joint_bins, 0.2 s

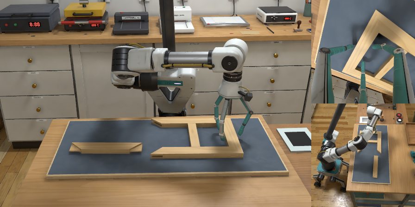R joints 147 -9 -90 69 -61 96 -19, 519 240 39, -1 0 -100, 14 -99 0, 69, tips 0 -41 199, 35 21 199, -35 20 199. Torso joints 56. Camera 1639 150 692, -89 -13 -44, -14 99 -1

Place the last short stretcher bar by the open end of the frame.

133 141 129 132 132 134 144 118 128 126 128 130 129 128 126 130 128 128
